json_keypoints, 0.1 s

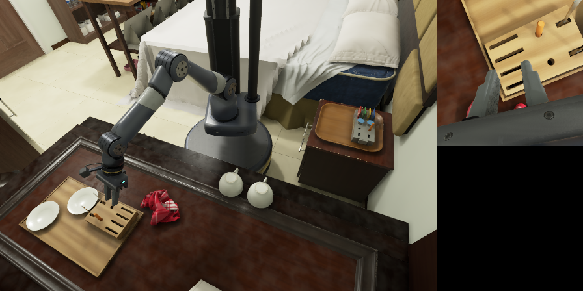R 651 -370 271, 43 -24 -87, -50 -87 0, 28. Base. Camera 1013 107 996, -65 -11 -75, -8 99 -8
{"arm": {"points": [599.5, -340.2, 375.2, 663.4, -348.6, 271.1, 639.3, -390.6, 270.9]}, "base": [0.0, 0.0, 0.000]}

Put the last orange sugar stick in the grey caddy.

{"arm": {"points": [615.9, -387.4, 366.6, 679.5, -401.4, 262.9, 652.1, -441.4, 262.9]}}
